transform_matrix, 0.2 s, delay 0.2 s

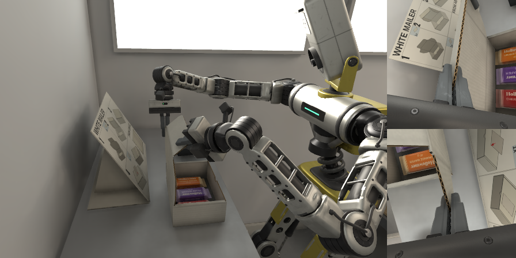R 579 -153 172, 2 31 -95, 100 -4 0, 2. L 562 86 247, 48 -76 -43, -64 3 -76, 2. Base. Camera 677 694 551, -21 -90 -39, -98 22 3
right matrix: 0.036 0.999 0.016 0.579 0.951 -0.039 0.307 -0.153 0.307 0.004 -0.952 0.172; gripper: 0.002
left matrix: -0.598 -0.643 0.478 0.562 -0.643 0.030 -0.765 0.086 0.478 -0.765 -0.432 0.247; gripper: 0.002
base: 0.000 0.000 0.000

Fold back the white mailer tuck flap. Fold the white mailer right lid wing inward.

right matrix: 0.037 0.999 0.012 0.579 0.951 -0.039 0.307 -0.153 0.307 0.000 -0.952 0.172; gripper: 0.000
left matrix: -0.599 -0.643 0.478 0.562 -0.644 0.031 -0.765 0.087 0.477 -0.765 -0.433 0.246; gripper: 0.043
